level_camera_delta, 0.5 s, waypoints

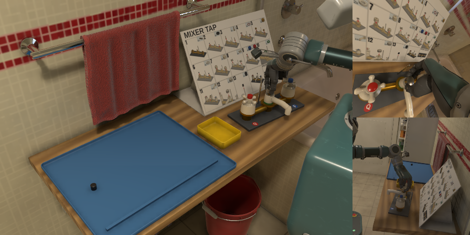R 330 599 1036, 0 100 0, 4 0 100, 20, tips 15 29 125, 24 63 126, 6 64 125, -10 42 56, -22 41 51. Base. Camera 698, 0 57 82, 100 -1 0

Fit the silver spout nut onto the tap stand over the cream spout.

R500504499500500500486t500512497i500493498m500495498r499501500l500500500
